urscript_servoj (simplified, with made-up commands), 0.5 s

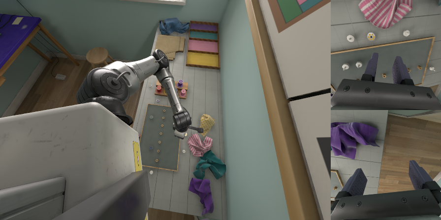R joints 16 69 -52 131 -129 79 -123, 293 -321 148, 0 0 -100, 0 -100 0, 94. L joints 42 50 -89 130 41 -68 49, 291 145 120, 7 -24 -97, -57 -80 16, 34. Torso joints 551. Head 79 69. Camera 171 55 815, 7 35 -93, 98 -20 0
right: servoj([0.2717, 1.1977, -0.9125, 2.2823, -2.2565, 1.3868, -2.1429])
right: rq_move(0)
left: servoj([0.7304, 0.8720, -1.5581, 2.2608, 0.7085, -1.1893, 0.8472])
left: rq_move(162)
set_torso([0.551])
set_head([1.3715, 1.2005])

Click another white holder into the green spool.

right: servoj([0.2708, 1.1977, -0.9126, 2.2827, -2.2565, 1.3852, -2.1425])
left: servoj([0.6816, 0.4898, -1.5566, 2.0098, 0.6740, -1.5026, 1.2116])
